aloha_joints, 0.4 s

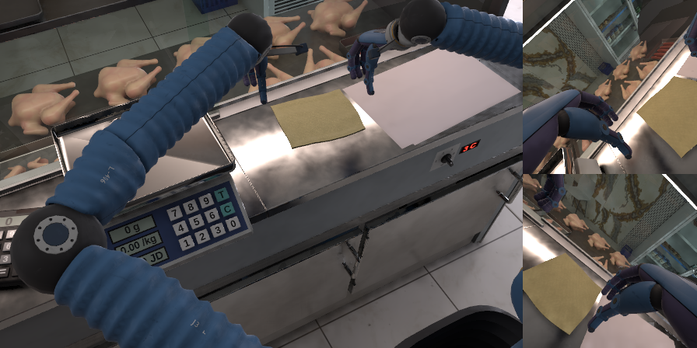R joints 99 46 -71 111 66 -86 64, 752 -166 128, 0 10 -99, 100 -1 -1, 46, tips 15 7 144, 23 69 142, 6 69 142, -10 69 137. L joints 123 37 -102 98 84 -62 54, 812 76 156, -3 -10 -99, -97 23 0, 47, tips 15 -7 144, 23 -69 142, 6 -68 142, -10 -69 137. Torso joints 231. Camera 46 425 898, 57 -26 -78, -44 -90 -2
[2.147, 0.643, -1.776, 1.712, 1.472, -1.076, 0.945, 0.41, 0.015, -0.007, 0.144, 0.023, -0.069, 0.142, 0.006, -0.068, 0.142, -0.010, -0.069, 0.137, 1.726, 0.811, -1.244, 1.935, 1.148, -1.506, 1.120, 0.40, 0.015, 0.007, 0.144, 0.023, 0.069, 0.142, 0.006, 0.069, 0.142, -0.010, 0.069, 0.137, 0.231]

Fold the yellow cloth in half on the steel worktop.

[2.073, 0.554, -1.796, 1.697, 1.393, -0.991, 1.021, 0.29, 0.015, -0.014, 0.144, 0.023, -0.066, 0.142, 0.007, -0.067, 0.142, -0.010, -0.067, 0.137, 1.673, 0.773, -1.270, 1.873, 1.088, -1.428, 1.120, 0.29, 0.015, 0.014, 0.145, 0.023, 0.066, 0.141, 0.007, 0.067, 0.142, -0.010, 0.068, 0.137, 0.230]
